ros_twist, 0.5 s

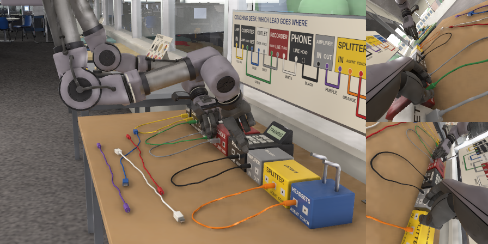R 503 -276 929, 40 -19 -90, 19 97 -12, 29, tips 15 25 124, 22 69 125, 5 69 125, -11 40 66, -27 38 60. L 510 116 847, 18 -21 -96, -9 97 -23, 16, tips 16 -32 124, 22 -63 126, 5 -61 125, -12 -43 56, -28 -40 51. Base. Camera 139 -1344 1291, 18 95 -26, 98 -19 0

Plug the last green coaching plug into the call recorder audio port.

right_twist: {linear: {x: 0.000, y: 0.000, z: 0.000}, angular: {x: 0.00, y: 0.00, z: 0.00}}
right_gripper: {position: 0.030}
right_thumb: {thumb_x: 0.000, thumb_y: 0.000, thumb_z: 0.000}
right_index: {index_x: 0.000, index_y: 0.000, index_z: 0.000}
right_middle: {middle_x: 0.000, middle_y: 0.000, middle_z: 0.000}
right_ring: {ring_x: 0.000, ring_y: 0.000, ring_z: 0.000}
right_little: {little_x: 0.000, little_y: 0.000, little_z: 0.000}
left_twist: {linear: {x: -0.016, y: -0.004, z: -0.011}, angular: {x: 0.02, y: -0.08, z: -0.03}}
left_gripper: {position: 0.017}
left_thumb: {thumb_x: -0.002, thumb_y: 0.002, thumb_z: 0.000}
left_index: {index_x: 0.000, index_y: 0.000, index_z: 0.000}
left_middle: {middle_x: 0.000, middle_y: -0.001, middle_z: 0.002}
left_ring: {ring_x: 0.000, ring_y: 0.003, ring_z: 0.014}
left_little: {little_x: 0.001, little_y: 0.003, little_z: 0.011}
cmd_vel: {linear: {x: 0.000, y: 0.000}, angular: {z: 0.000}}
